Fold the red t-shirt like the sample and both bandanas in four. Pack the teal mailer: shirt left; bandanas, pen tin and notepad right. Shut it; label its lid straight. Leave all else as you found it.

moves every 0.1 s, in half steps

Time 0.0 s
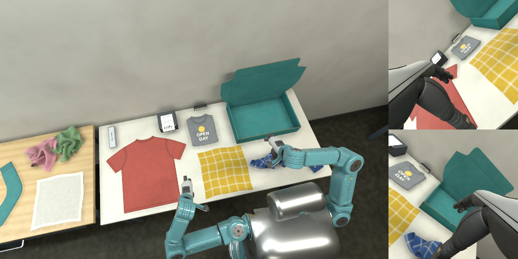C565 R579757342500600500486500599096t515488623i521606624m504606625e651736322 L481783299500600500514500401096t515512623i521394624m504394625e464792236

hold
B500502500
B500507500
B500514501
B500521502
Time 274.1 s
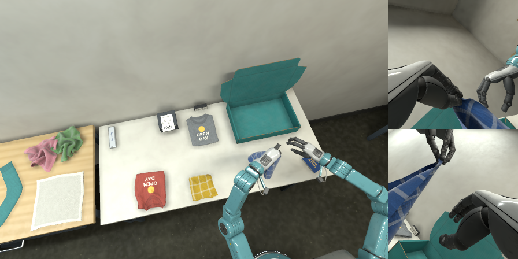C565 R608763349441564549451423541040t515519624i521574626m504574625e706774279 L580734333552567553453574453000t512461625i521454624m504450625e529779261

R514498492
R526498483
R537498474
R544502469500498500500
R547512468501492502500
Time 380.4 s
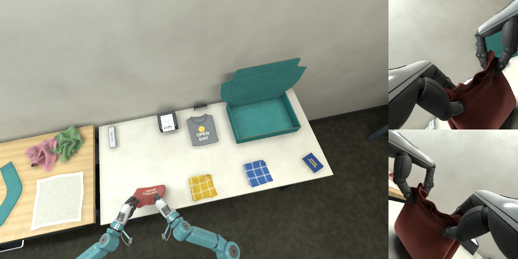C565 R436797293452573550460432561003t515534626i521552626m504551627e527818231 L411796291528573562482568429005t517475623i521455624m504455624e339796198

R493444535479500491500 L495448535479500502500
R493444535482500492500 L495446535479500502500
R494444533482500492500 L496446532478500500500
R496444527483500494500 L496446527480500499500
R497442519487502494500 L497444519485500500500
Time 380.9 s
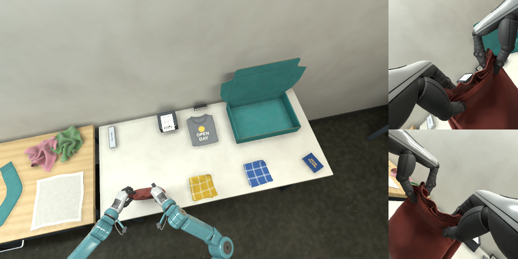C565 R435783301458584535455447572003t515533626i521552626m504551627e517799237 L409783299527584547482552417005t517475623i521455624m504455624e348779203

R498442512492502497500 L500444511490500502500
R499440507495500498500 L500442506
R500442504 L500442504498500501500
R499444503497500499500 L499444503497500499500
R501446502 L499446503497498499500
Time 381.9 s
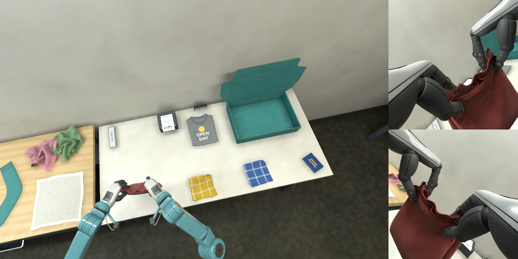C565 R434760303461587530453453575003t515533626i521552626m504551627e506779237 L409760301527587541482547413005t517475623i521455624m504455624e360765205

hold
hold
hold
hold
hold
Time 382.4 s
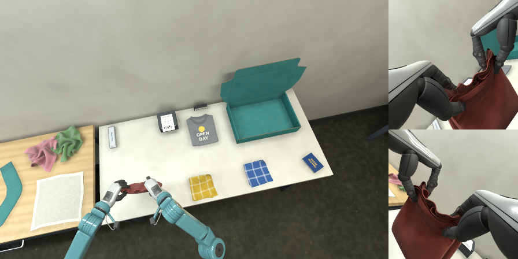C565 R434761303461587530453453575003t515533626i521552626m504551627e507779237 L409760301527587541482547413005t517475623i521455624m504455624e360765205

hold
hold
hold
hold
hold
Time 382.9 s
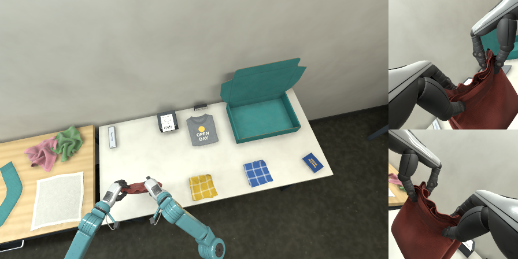C565 R434761303461587530453453575003t515533626i521552626m504551627e507779237 L409760301527587541482547413005t517475623i521455624m504455624e360765205

hold
hold
hold
hold
B500499500
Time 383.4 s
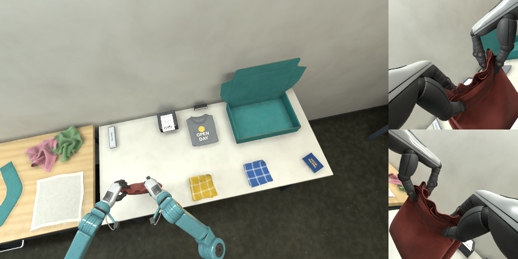C565 R434761303461587530453453575003t515533626i521552626m504551627e507779237 L409760301527587541482547413005t517475623i521455624m504455624e360765205

B502496500
L500500500 B505491500
B508485500
B511479500
B513474500
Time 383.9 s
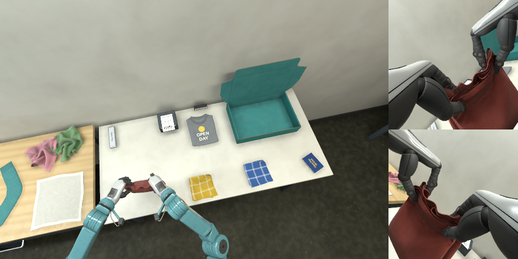C565 R440761307461587530453453575003t515533626i521552626m504551627e512779241 L415760306527587542482547414005t517475623i521455624m504455624e366765210

B515470500
B518466500
B520461499
B522457499
B524453500
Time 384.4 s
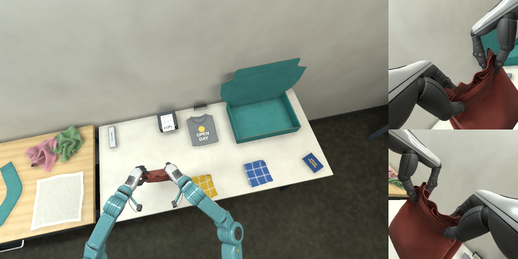C565 R458761321461587530454453575003t515533626i521552626m504551627e530779255 L433760319527587541482547414005t517475623i521455624m504455624e384765224

B526450500
B527447500
B529444500
B530441500
B531440499
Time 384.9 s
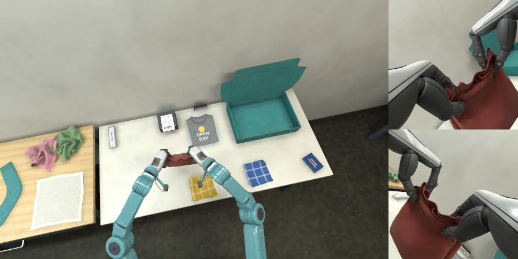C565 R485761342461587530454453575003t515533626i521552626m504551627e558779275 L460760340527587541482547414005t517475623i521455624m504455624e411765244

B532439499
B532437500
B532436500
B533436499
B533437499
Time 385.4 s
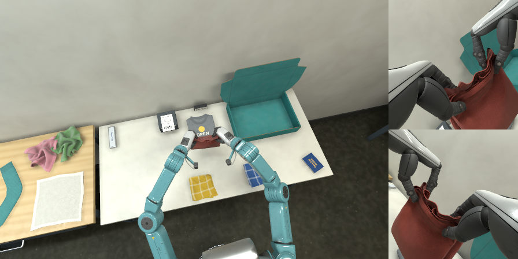C565 R518761366461587531454453575003t515533626i521552626m504551627e590779299 L493760364527587541482547414005t517475623i521455624m504455624e443765269

B532438500
B531439500
B531440500
B530442500
B529444500
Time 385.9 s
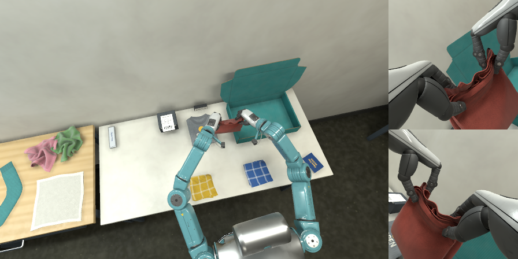C565 R548761390461587530454453575003t515533626i521552626m504551627e620779323 L523760388527587541482547414005t517475623i521455624m504455624e473765292

B527447499
B525451499
B523454500
B522458500
B520462500
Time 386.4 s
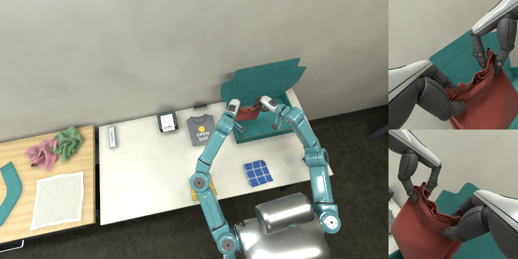C565 R573761408461587531454453575003t515533626i521552626m504551627e645779341 L548760406527587541481547414005t517475623i521455624m504455624e498765310

B517466500
B515471500
B513476500
B510481500
B507486500
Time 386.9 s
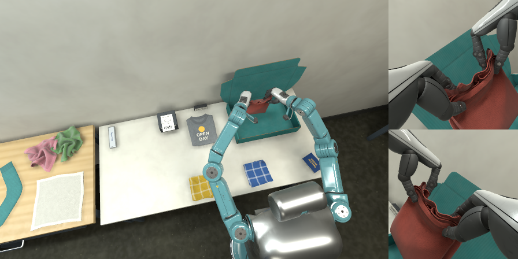C565 R586761418461587530454453575003t515533626i521552626m504551627e658779351 L561761417527587541481547414005t517475623i521455624m504455624e511765321

B504491500
hold
hold
hold
hold
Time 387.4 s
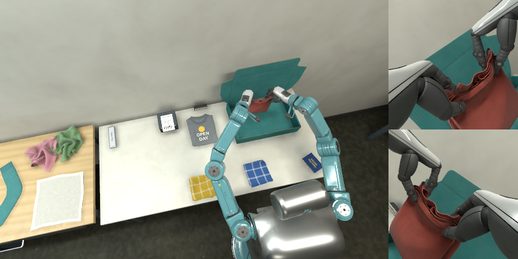C565 R588761419461587531454453575003t515533626i521552626m504551627e660779353 L563760418527587541481547414005t517475623i521455624m504455624e513765322

hold
hold
hold
hold
hold
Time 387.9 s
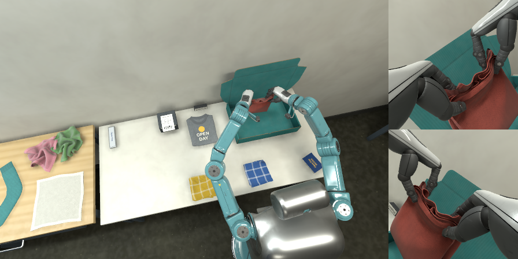C565 R588761420461587531454453575003t515533626i521552626m504551627e660779353 L563760418527587541481547414005t517475623i521455624m504455624e513765322

Re510490498
Re522476495
Re529468492
Re530466488
Re523464488
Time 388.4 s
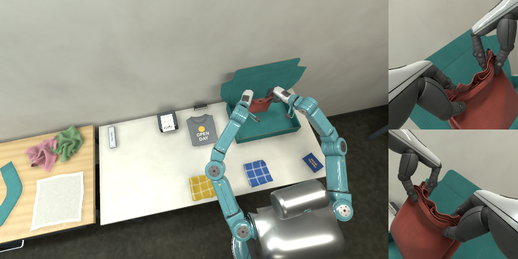C565 R588761420461587531454453575003t515533626i521552626m504551627e665773351 L563760418527587541481547414005t517475623i521455624m504455624e514765322

R499498498e521464487
Re520462485
Re516462485
Re512470487
hold
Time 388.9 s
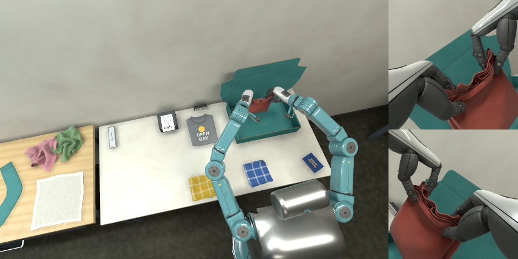C565 R588761420461587531454453575003t515533626i521552626m504551627e670764348 L563760418527587541481547414005t517475623i521455624m504455624e513765322

hold
hold
hold
hold
hold
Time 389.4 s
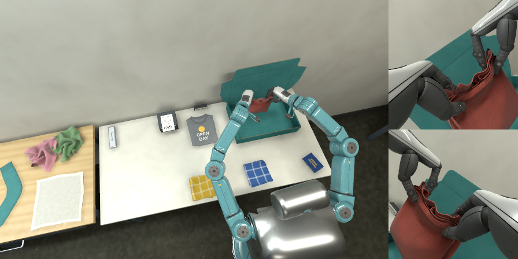C565 R588761420461587531454453575003t515533626i521552626m504551627e670764347 L563760418527587541481547414005t517475623i521455624m504455624e513765322

hold
R499502507 L498502505502500499500
R496506517503498501500 L494506513
R493514525503498503500 L492514523504498500500
R493518531503498503500 L492518529506498500500
R493520535505498502500 L491520532506498498500
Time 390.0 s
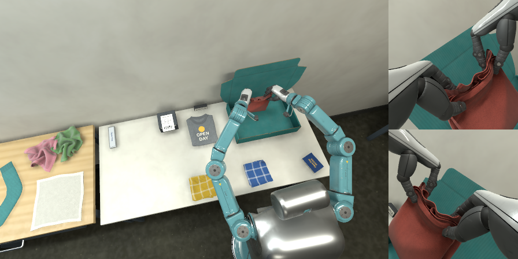C565 R587763425459586532454451574003t515533626i521552626m504551627e667766349 L562763422527586544482549415005t517475623i521455624m504455624e515767323

R491522536506498504500 L489520532506498498500
R490524534506498504500 L490522530508498499500
R490524534506498504500 L490522530508498499500
R490524534508498503500 L489526532506498500500
R492526533508500503500 L489526532506500500500
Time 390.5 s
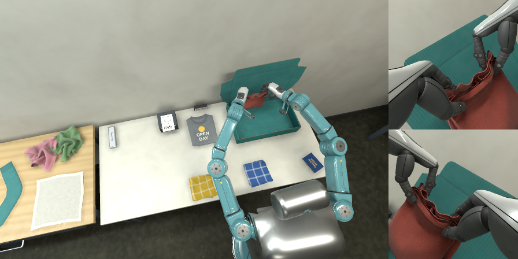C565 R584769434456582535454445570003t515533626i521552626m504551627e661772351 L559769431527583550484555418005t517475623i521455624m504455624e517772326

R492528533506500504500 L489528532508500499500
R492530533506500504500 L489528532508500499500
R491532532506500504500 L491532532508500499500
R494534528506500504500 L494532528
R496534521505500502500 L494536522506498498500
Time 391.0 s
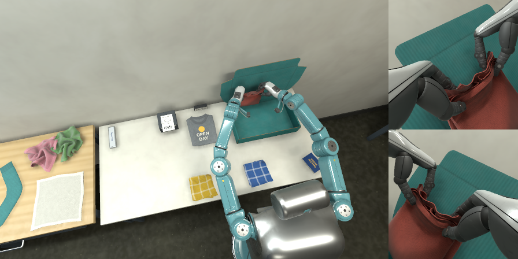C565 R582777443453579539456440567003t515533626i521552626m504551627e655778352 L557777439528579554485560421005t517475623i521455624m504455624e522778329

R495536515503500503500 L495536515
R497538510 L496538510503500501500
R499538509 L499536507
R500530506e506510500 L500532504
R499522503 L499524503
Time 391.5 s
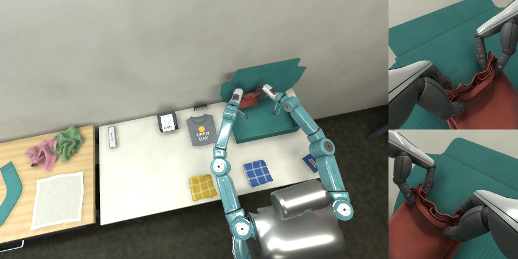C565 R581787446452578541457438566003t515533626i521552626m504551627e654783353 L556786442528578556485561422005t517475623i521455624m504455624e521784330

R500512500 L500512500
hold
hold
hold
hold
R502504495 L500506496
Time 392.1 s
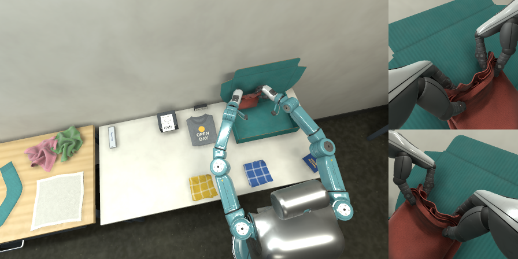C565 R581789446452578541457438566003t515533626i521552626m504551627e655784353 L556788442528578556485561422005t517475623i521455624m504455624e521785330

R503510490502502499500 L500512489e475502493
R504520483 L501520482
R505524476 L504522477
R507528474 L504526473
R506528472 L505528470
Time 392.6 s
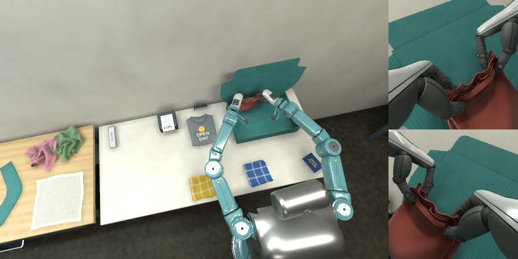C565 R582794441452577542457438566003t515533626i521552626m504551627e664786353 L557793437528578556485562423005t517475623i521455624m504455624e512787327

R505526470497500499500 L505528470
R507524469 L505524470497500499500
R507524469497500497500 L505524470
R507524469 L507524469496500501500
R507522469 L506524467
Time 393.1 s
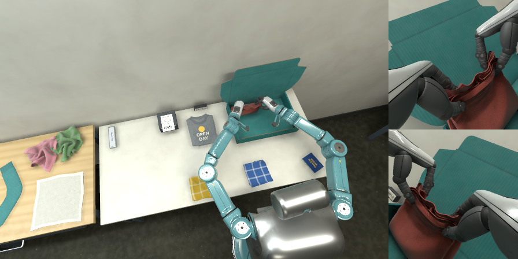C565 R584800433454579541456440567003t515533626i521552626m504551627e673789353 L559800429528579555485560422005t517475623i521455624m504455624e504792323

R509524468497500499500 L506522467496502500500
R507526469495500498500 L507526469494502500500
R505524470494498496500 L506526472494500500500
R506524472494498496500 L506526472494500502500e485504489
R506526472494500496500 L506526472493500503500
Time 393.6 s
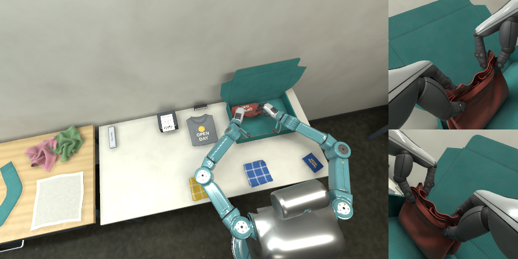C565 R586807425455581538455443569003t515533626i521552626m504551627e679793351 L560807421527581552485557419005t517475623i521455624m504455624e499796320

R506526472493500494500 L506524472492500501500
R506528472493500494500e516500496 L506528472492500501500
R504526473491500495500 L507528474492500501500
R507526474492500497500 L507528474490502502500
R505528474491500495500 L505528476490500502500
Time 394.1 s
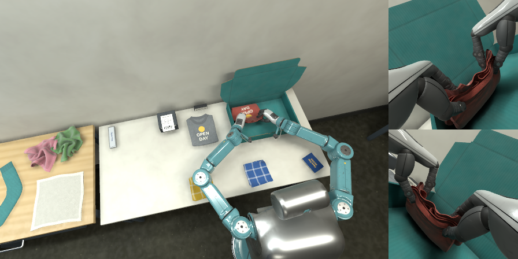C565 R587814417458585533453449572003t515533626i521552626m504551627e683795350 L562814414526585546484550415005t517475623i521455624m504455624e496798318

R504526479493500494500 L504526479492500501500
R504520483494500496500 L504520483493500503500
R504516488495500498500 L502516488494500502500
R501510493 L501508493
hold
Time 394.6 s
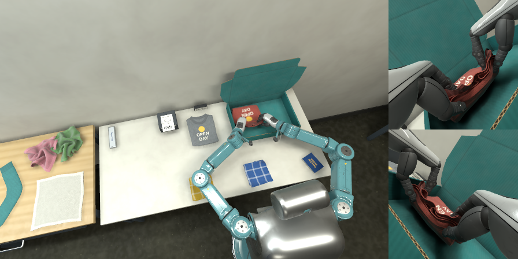C565 R588819413461588529452454575003t515533626i521552626m504551627e684796350 L563819409525588541484546413005t517475623i521455624m504455624e496799317

L500500500
hold
R500500500 L500502500
R501506497504500500500 L499508496504500499500
R502514495508500503500 L500514494510500498500
R503518492509500507500 L499516492512500497500
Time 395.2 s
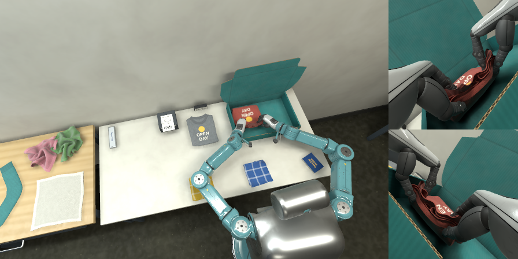C565 R588821412460586532452451573003t515533626i521552626m504551627e685798349 L563821409526586545484550415005t516475623i521455624m504455624e495802316

R503518492509500507500 L501516491510500498500
L502510495506502500500
hold
R500500500 L498500501500500500500
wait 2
R500502500500498500500 L499500498
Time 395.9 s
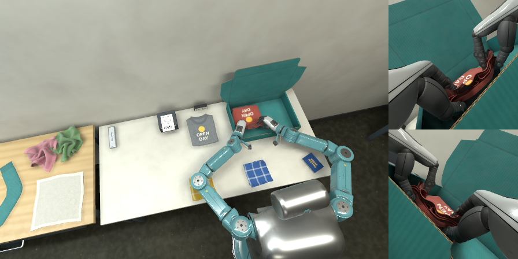C565 R588823411458584535454447571003t515533626i521552626m504551627e687802348 L563822408527584548484553417005t517475623i521455624m504455624e494805315

R500502500501498502500t501514495i500493497m501498497 L501498497t499494499i500501499m500497500
R501500502t500499498i501511501m500512500 Lt499501500i501482503m499482502
R499498503t500485499i500520500m500522499 Lt499508501i501472502m500472502
R497496503t500481499i500523499m500526500 Lt499510501i500474501m500470502
R497496503t500482500i500519498m500517499 Li499482499m500482499
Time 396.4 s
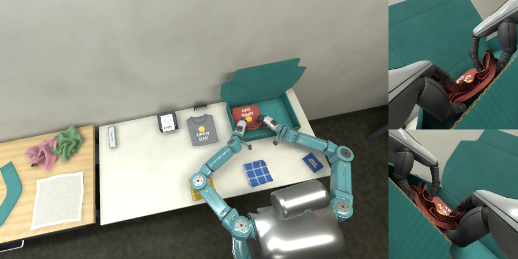C565 R588823412457583534454447571030t515524625i521568626m504570626e687802348 L563822408527584548484553417034t516480624i522432626m504430626e494805314

R497496503t500492500i500509499 Li499491499
R497496503t500498500 L501498502
R497498503497500499500 L501496502498500501500i500498500
R496498501497500497500 L503496501496500500500
R499496496493500494500 L503498497493500503500
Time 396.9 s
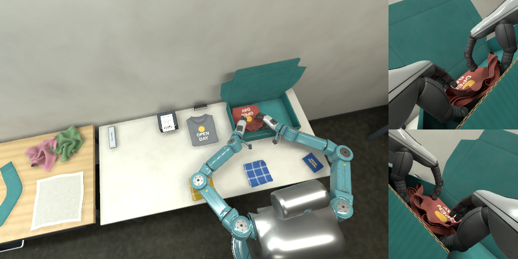C565 R587822413457584533453448571047t515516624i521577625m504578625e685801349 L563822408527584547484552416047t515484624i521423625m504423625e494804315

R499494492490500491500 L504496494489498504500
R500490489488502487500e490460506 L504490490483498507500e507464512
R501488487486504482500 L506488487480498510500e510456515
R500480485484504481500 L505482485479496513500
R500476485484502481500 L506476483477496512500
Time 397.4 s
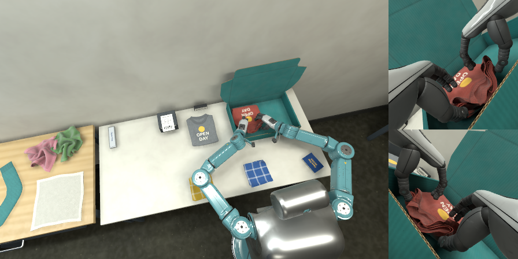C565 R588820409469592524449463578047t515516624i521577625m504578625e682791351 L564820405519592534483537409047t515484624i521423625m504423625e496796318

R500468485486502482500 L505468485478498511500
R500460489487502484500 L504462490482498509500
R499452492488500487500 L503452492486500508500
R500446496493500492500 L502444495490500506500
R501440497498500494500 L502440499
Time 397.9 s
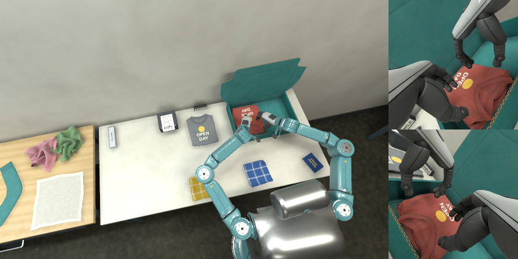C565 R588809406482597514446478581047t515516624i521577625m504578625e676781351 L565809401511597520482521404047t515484624i521423625m504423625e502785321

R500440500 L500442500
R498452501e491470495 L500452500
R500468500 L500466500
R502484499 L500482500
hold
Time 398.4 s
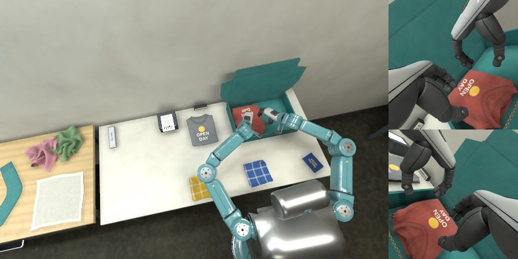C565 R588798406483598514446479581047t515516624i521577625m504578625e674775350 L565798401511598519482521404047t515484624i521423625m504423625e504780322

hold
hold
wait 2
B497500500
B489501501
B477502501
